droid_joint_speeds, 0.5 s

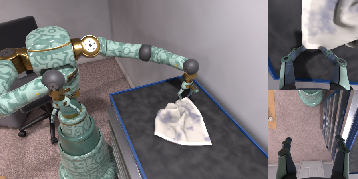R joints 90 16 -67 101 90 -112 -6, 358 9 1089, 0 0 -100, 0 100 0, 83, tips 0 -50 96, 0 49 97. L joints 40 75 -20 65 -109 100 -106, 331 536 988, 0 0 -100, 6 -100 0, 32, tips 0 22 96, 0 -21 97. Torso joints 412. Camera 904 80 1646, -71 25 -66, 35 94 -2

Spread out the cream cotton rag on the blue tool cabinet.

[0.00, 0.00, 0.00, 0.00, 0.00, 0.00, 0.00, 0.00, 0.000, 0.000, 0.000, 0.000, 0.000, 0.000, -0.04, -0.02, -0.01, -0.02, 0.00, -0.05, -0.01, 0.62, 0.000, 0.000, 0.000, 0.000, 0.000, 0.000, 0.000]
